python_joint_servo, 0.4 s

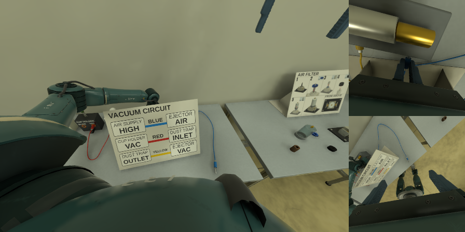R joints 147 8 -126 64 -31 100 -138, 452 -69 562, 0 0 -100, 0 -100 0, 110. L joints 69 52 -93 84 -100 70 63, 479 321 56, -3 -1 -100, 50 -87 -1, 13. Torso joints 494. Base. Head 24 46. Camera 104 33 603, 64 28 -72, 40 -92 0
right.servo_j([2.570, 0.145, -2.193, 1.117, -0.544, 1.741, -2.408])
right.gripper.move(0.110)
left.servo_j([1.210, 0.912, -1.631, 1.464, -1.743, 1.227, 1.106])
left.gripper.move(0.013)
torso.move(0.494)
base.move(0.000, 0.000, 0.000)
head.move(0.415, 0.799)

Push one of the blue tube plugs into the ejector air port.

left.servo_j([1.210, 0.909, -1.629, 1.451, -1.762, 1.211, 1.107])
left.gripper.move(0.000)
head.move(0.414, 0.797)
